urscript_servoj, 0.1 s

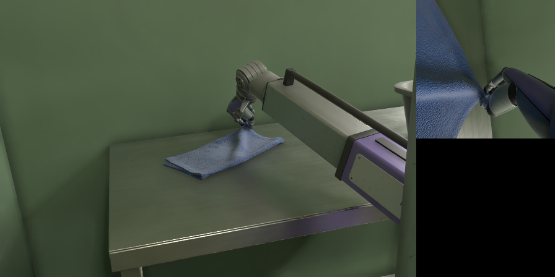R joints -62 108 232 -21 -63 -23, 496 682 40, 55 -15 -82, 26 96 0, 0, tips 15 44 120, 21 59 122, 4 56 122, -12 53 119, -28 55 107. Torso joints 398. Camera -543 153 388, 80 52 -31, 53 -85 -6
servoj([-1.0843, 1.8793, 0.232, -0.3657, -1.0975, -0.3967])
rq_move(255)
set_thumb([0.015, 0.044, 0.120])
set_index([0.021, 0.059, 0.122])
set_middle([0.004, 0.056, 0.122])
set_ring([-0.012, 0.053, 0.119])
set_little([-0.028, 0.055, 0.107])
set_torso([0.398])

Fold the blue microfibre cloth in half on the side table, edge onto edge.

servoj([-1.0909, 1.8679, 0.230, -0.4006, -1.0857, -0.3853])
set_thumb([0.016, 0.049, 0.117])
set_index([0.021, 0.053, 0.120])
set_middle([0.004, 0.054, 0.121])
set_ring([-0.012, 0.054, 0.119])
set_little([-0.028, 0.056, 0.108])
